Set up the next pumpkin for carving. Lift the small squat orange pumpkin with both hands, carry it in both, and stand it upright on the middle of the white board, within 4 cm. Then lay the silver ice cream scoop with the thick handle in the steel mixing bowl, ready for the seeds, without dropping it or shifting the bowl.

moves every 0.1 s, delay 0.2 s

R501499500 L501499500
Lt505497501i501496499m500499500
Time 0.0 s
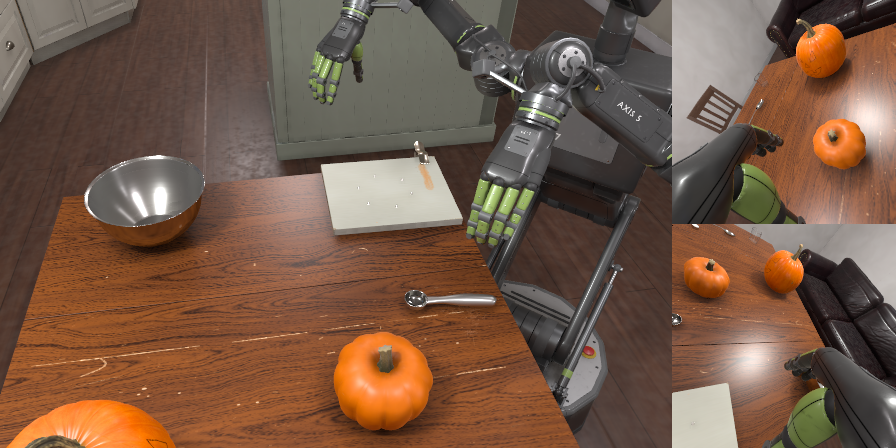C540 R506644531500600500441500419096t515488623i521606624m504606625r487607622l472604602e552617615 L559635415501600500558499581096t515512623i521394624m504394625r487393622l472396602e639623420

Lt529479502i504484493m500489498r499496499
Lt553446491i509470481m501475493r497484493l495495497
L502499500t549418470i511466473m501463484r494474487l489491494
Lt526427464i509477479m501467481r492469478l486486487
Lt501455475m501478482r493476479l487487486
Li502494493m501488487r496486485l490491489
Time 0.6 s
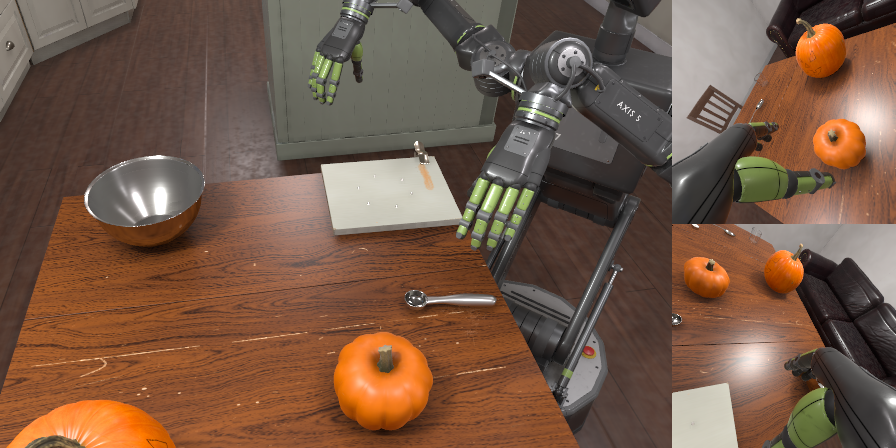C540 R506644531500600500441500419096t515488623i521606624m504606625r487607622l472604602e552617615 L559635415501600500558499581079t570462615i529367608m505367618r484377615l467391599e639623420

Lt493491496i501495494
Lt496494497l496496494
Rt505503501i501504499m500501500 Lt498496497
Rt529521502i504515493m500511498r499504499
Rt553554491i509530481m501529491r497517493l495505497
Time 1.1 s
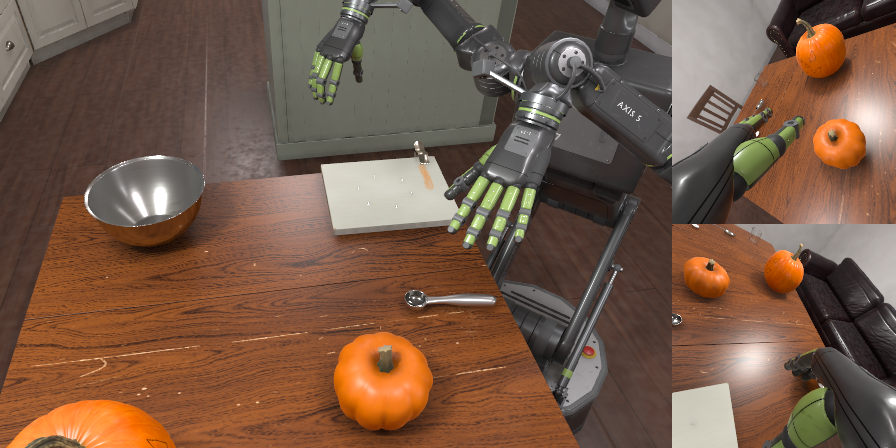C540 R506644531500600500442500419096t515488623i521606624m504606625r487607622l472604602e552617615 L559635415501600500558499581050t569414588i534355594m506343598r477352593l452378585e639623420

Rt549582470i511534473m501539482r493529484l488512490
Rt526573464i508522480m502535477r492529481l484516484
Rt501545475m501521482r493520483l486514484
Ri502507492m501510489r496513486l490509488
Rt493509496
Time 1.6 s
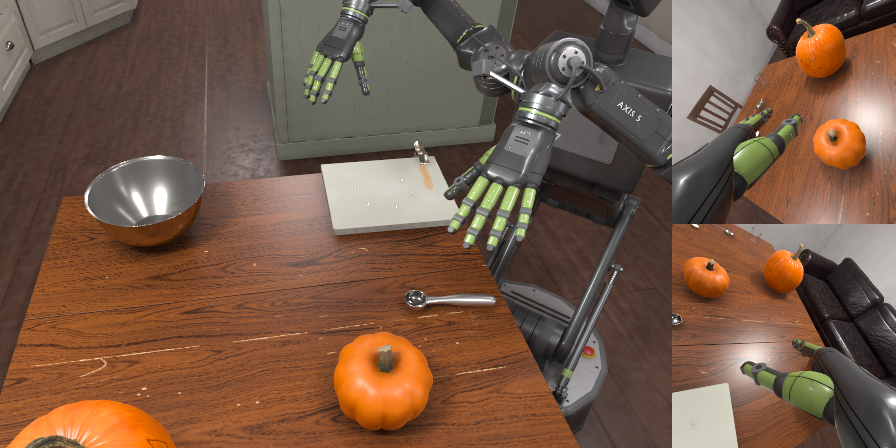C540 R506644531500600500441500419063t577566600i532640601m505647608r481635607l461614595e552617615 L559635415501600500558499581048t569412586i534355594m506343598r477352593l451376582e639623420

Rt496506496i501502497m500499501r500500501 Li499500500m500502503r500503504l500501501
R501495496497499499500t498504497i500496504m500495506r501496505l500498502 L501501499501499502500i499504504m500505506r500505506l501504504
R499491491493499498500l500498502 L500504498502499504500m500505506l501503504e505503496
R496487485488498496500r500498502 L499507496503498506500e508506494
R495484480485498495500i500498503m500499502r500500499l499504495 L499510495504497508500i501495494r500501502l500501502
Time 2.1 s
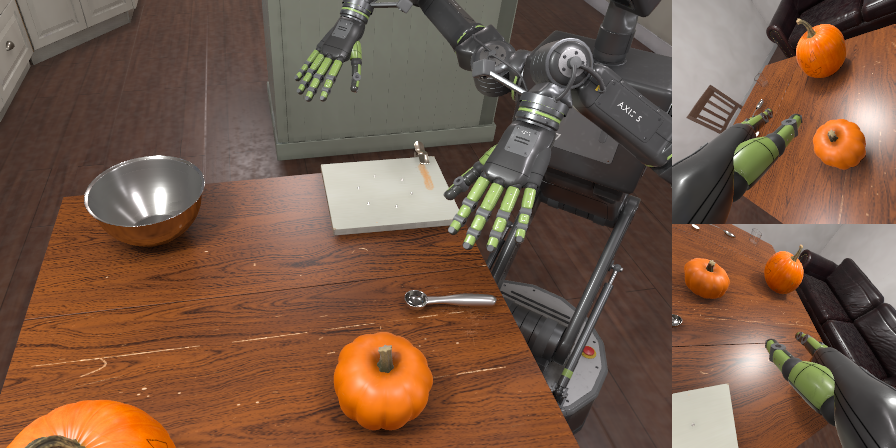C540 R506643530501600499442499419047t569587587i534644596m506655600r477645597l452621586e551617615 L559635415500600501558499582046t569412586i534357597m506345601r478355597l451378584e639624420

R494482479483498495500i500500501r500499500l499502498 L498513495505496509500i501497496r500500501l500501501
R494482478482497494500 L498513494506496510500i500499498
R494482478482497494500i500500499r500500501 L498513494506496511500
R494483478483497494500 L499514494505496511500l499498497
R495483478483497495500 L499513495505496510500
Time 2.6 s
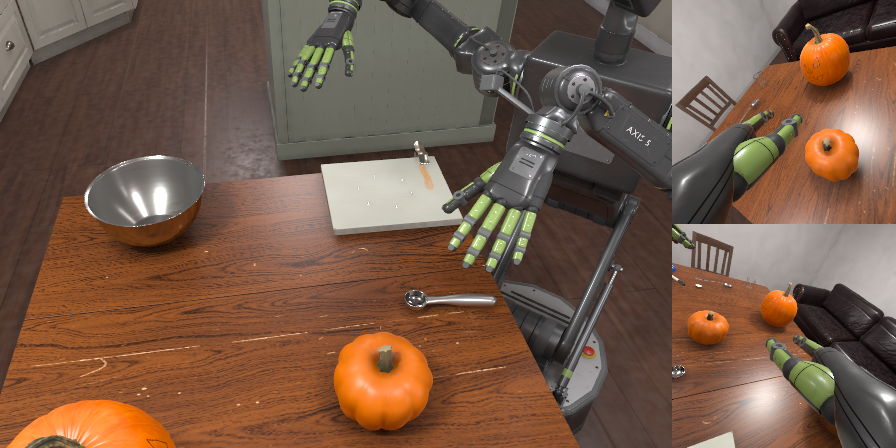C540 R503635519511595471445482419044t569588586i534641599m506652604r478643599l451620587e544624613 L557641412485598508553501585044t569412586i534358598m506348604r478357600l452381589e644631416

R495484478482498495500 L498513494506496510500
R494485477482498494500 L498514494506496511500
R495486476483498493500 L498514495505495511500
R496488474483499493500 L498514495505495510500
R496490473483499493500 L498514495506496510500
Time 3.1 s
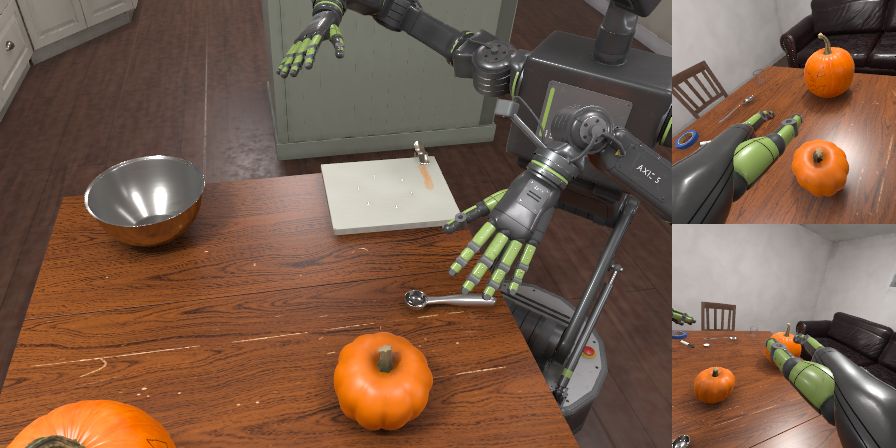C540 R500626505524579443446462425044t569588586i534641599m506652605r478643600l451620587e537631608 L554649409464592516546502589044t569412586i533359599m506348604r478357600l452382589e649643412

R497492472483499492500 L498514494506496511500
R497494470483500492500 L498514494505496511500e511520499
R499497468484501491500 L498514495505496510500e510519500
R501500466484501490500 L498515495506496510500e510520501
R501503471487501492500 L499511496505497509500
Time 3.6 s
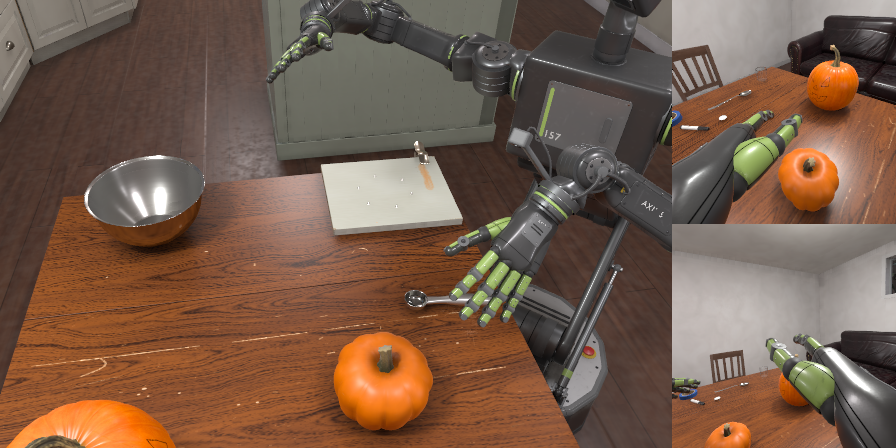C540 R498620489535553423441448438044t569588586i534641599m506652605r478643600l451620587e529637602 L551657406445581521538501593044t569412586i533359599m506348604r478357600l452382589e655654411

R502503480492501494500 L500507497503498506500
R503502487495501496500 L500504499502498504500
R503503488496501496500 L500503499501498504500
R503503487496501496500 L500504499501499503500
R503503486496501497500 L500504498502499503500
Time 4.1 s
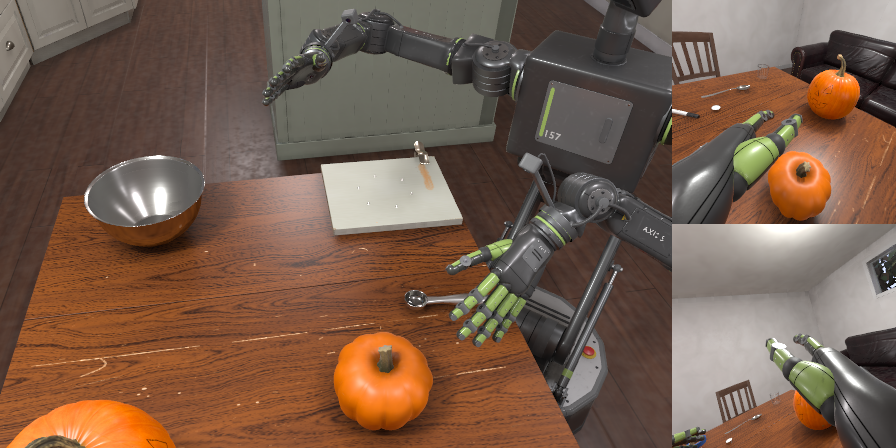C540 R498620475541530414433446449044t569588586i534641599m506652605r478643600l451620587e524640595 L550662405434571523533499595044t569412586i533359599m506348604r478357600l452382589e659662412

R504507481495501495500e492512487 L500506498503498505500
R506516469493502490500e488529476 L499510497504497508500e501509502
R509526460492504486500 L498513495505496510500e506520506
R511532456493506484500 L498514495505496511500e505523508
R514536458496505485500e491526468 L498516495505496510500
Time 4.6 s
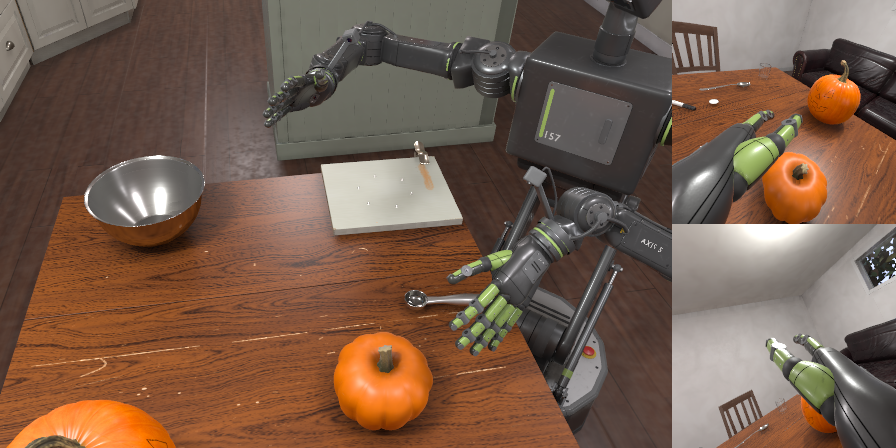C540 R500624465542518411427449455044t569588586i534641599m506652605r478643600l451620587e520647588 L548666404427564524529498596044t569412586i533359599m506348604r478357600l452382589e661667413

R516536463498505486500e492513469 L498514495505496511500
R517538466500505487500e493510470 L497514496506496511500
R517540468503504487500e495512470 L497515496506496510500
R516542470505504487500e498516470 L497515496505496510500
R516544471506505487500 L497515495505495511500
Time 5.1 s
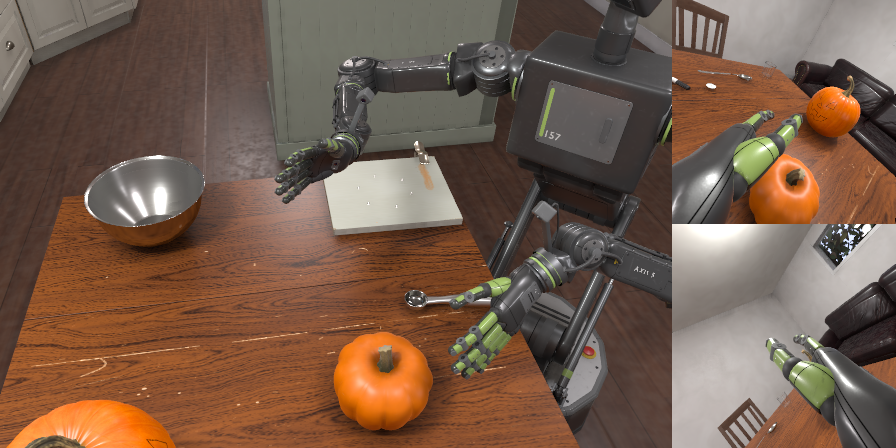C540 R506643442535500406411470466044t569588586i534641599m506652605r478643600l451620587e515659570 L546674401414545523523493597044t569412586i533359599m506348604r478357600l452382589e664679418

R517544473507504488500 L497515495505495511500
R518544474508504488500 L497515496506496511500
R517543475508504488500 L497514496506496510500
R517542475508504489500e501502466 L497513496505496509500
R515539477507504490500e496483464 L498511497504496509500
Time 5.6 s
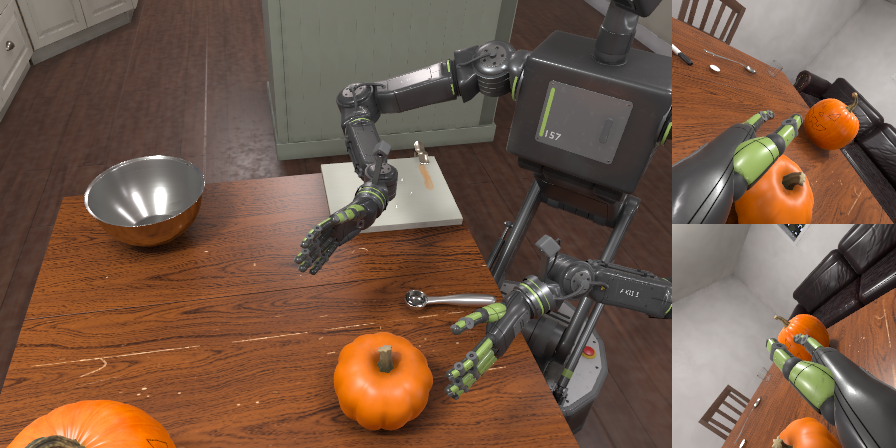C540 R514667426528503404404497472044t569588586i534641599m506652605r478643600l451620587e515669553 L543682398405525520517487598044t569412586i533359599m506348604r478357600l452382589e664691426

R512530481505503492500e495472464 L499509497503497507500
R508520487504502494500e496468469 L499506498502498505500
R504509494e498478481
Re499490493
hold
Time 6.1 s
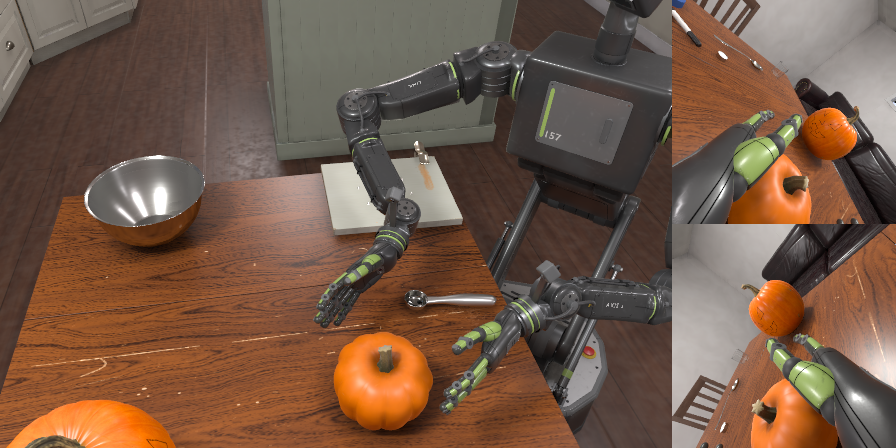C540 R521687414524509403404517477044t569588586i534641599m506652605r478643600l451620587e514661536 L541687396402511516514482597044t569412586i533359599m506348604r478357600l452382589e661699433

L501499501
hold
hold
R501498501 L502498501
Re500496497
R502498501
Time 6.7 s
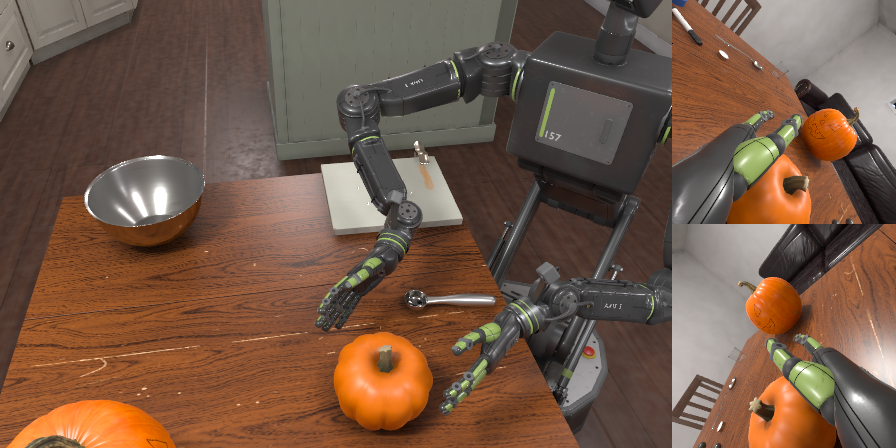C540 R521687414524510403404518478044t569588586i534641599m506652605r478643600l451620587e514658534 L541687396402510515513482597044t569412586i533359599m506348604r478357600l452382589e661700434

R502498500
hold
R501499500 L501499500
R502506496 L498506500
R504516490 L494516499
R505523486 L491524498
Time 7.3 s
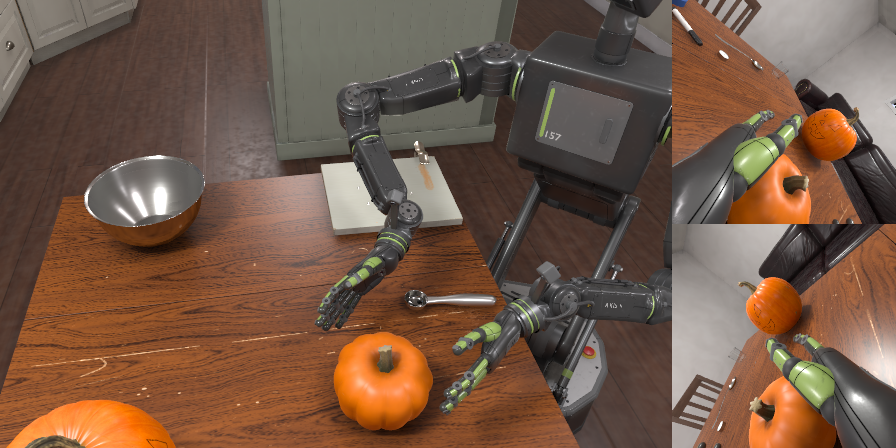C540 R521687414524510403404518478044t569588586i534641599m506652605r478643600l451620587e514657534 L541687396402510515513482597044t569412586i533359599m506348604r478357600l452382589e661700434

R505525485 L489526498
R507522486 L489522501
R509516487 L489516504
R510509489 L491509506
R510504490 L492504508
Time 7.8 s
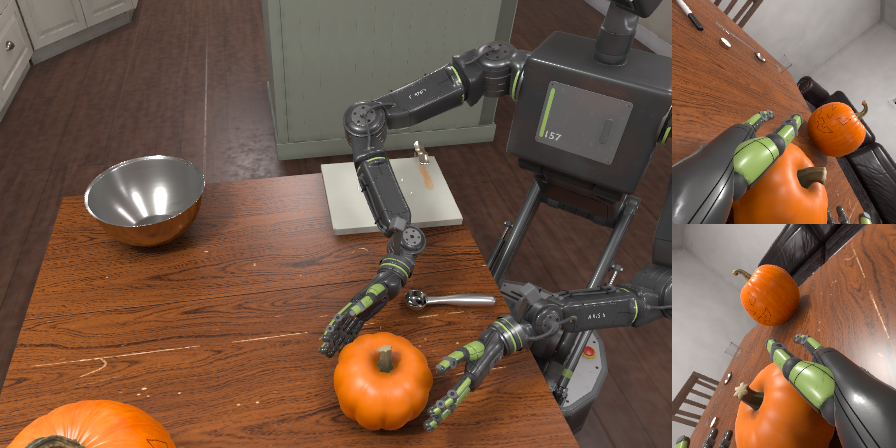C540 R523699407524510404404518478044t569588586i534641599m506652605r478643600l451620587e518665526 L536699395402510516514482597044t569412586i533359599m506348604r478357600l452382589e656702439

R510500491 L492500509e491500505
R511500492 L491499509e491499504
R512500491m500499501 L491499509
R514500490m499497503e506500487 L492500509r500500499
R514500491m499495505 L493500509501501501500r500502502
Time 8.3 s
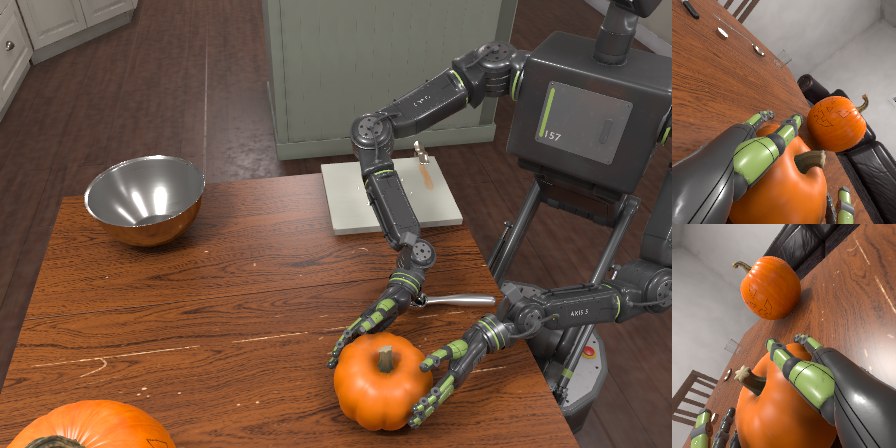C540 R527702402523510403404518479045t569588586i534641598m506654601r478643600l451620587e521668520 L530702399402510515513482598044t569412586i533359599m506348604r478356598l452382589e651703443

Ri499499502m498494506 Ll500497497
Rm498493507r500498501 Lm499502503r499505506l500497496
Rm498492508 Lm498503503r499506506l500498497
Ri499498503m497491508r499498501 Lm498504505r499507507l500500499
R514497493m497490509 L495495508r499507507l500500499
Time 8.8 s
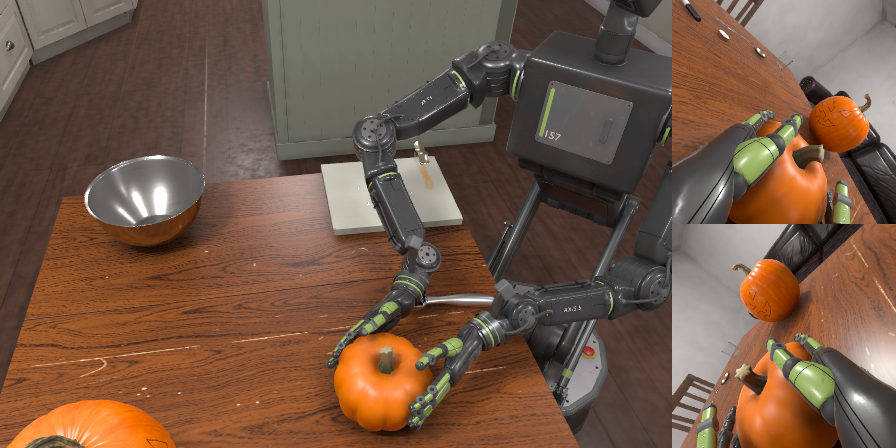C540 R527702400520511403403517482047t569588586i534643597m507656599r478644599l451620587e522668518 L529703400402512513511483598045t569412586i533359599m507346601r478352594l452380587e649703445

R513492494i498496505m497491507r500500501e503494495 L495490508m498504504r499508508e497491500
R513484495i499495507m498494506l500501499e503486496 L494482509m498505505r499507506e496483500
R512476495i499494508e502480496 L494473509m500504504r501506505l500499499e496477499
R512470495i500494507m500495506l501500500e501477496 L494466510l500499498e496475497
R512470495i500494507m501494507r502497504e501477496 L495466510m502503504r504506506l500499498e496475497
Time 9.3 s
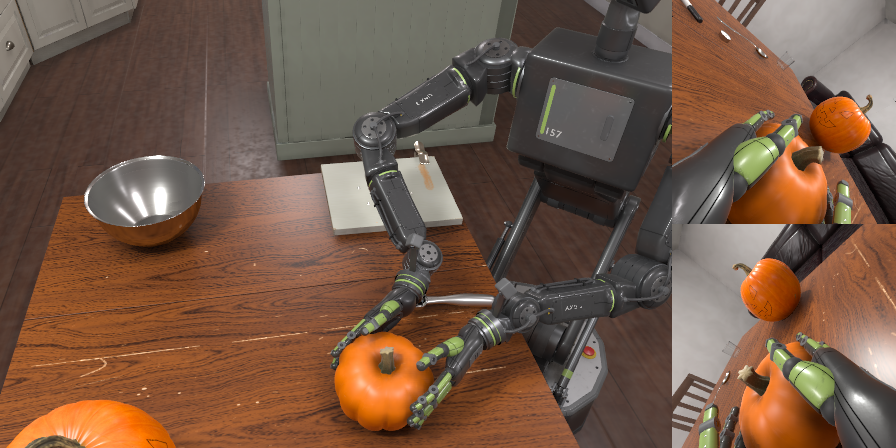C540 R528700400520511403403518482046t569588586i533645595m504651602r476645597l450621586e522665517 L529701399402513512510482598044t569412586i533359599m504349604r473354596l452382589e649701445

R512471496i501492508r502496504l502500500e501478496 L495469509r505505505l500499498e496475497
R512474495m501494507r502496504l502501499e502480496 L494472509m502506507r506506507l500499497e496476497
R512476494i500492507m502494507r502497504e503481495 L494474509r506506507l500499497e495476498
R512475495i500494506l501501498e503480495 L494473509m502508509r506507507l500498496e495476498
R513475495l501501498e502480495 L494472509m501508508r506506507l500499496e495476498
